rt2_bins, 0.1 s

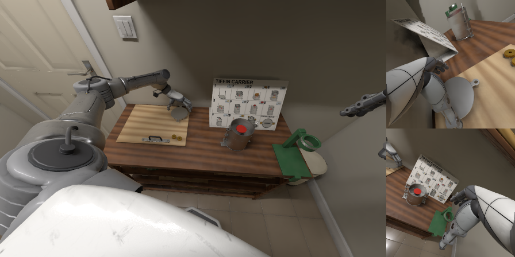R 463 -251 423, 0 0 -100, 97 25 0, 104, tips 9 -10 133, 25 112 135, 7 113 135, -11 113 131. L 663 391 59, -7 -7 -100, -36 93 -4, 104, tips 7 24 126, 25 -126 127, 6 -127 127, -11 -127 123. Base. Head 25 51. Camera 124 33 660, 57 27 -78, 43 -90 0

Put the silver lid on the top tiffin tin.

0 128 128 128 128 128 128 0 128 128 128 128 128 128 128 128 128 128 128 128 128 128 121 128 128 128 0 128 128 128 128 128 128 128 128 128 128 128 128 128 128 128 128 128
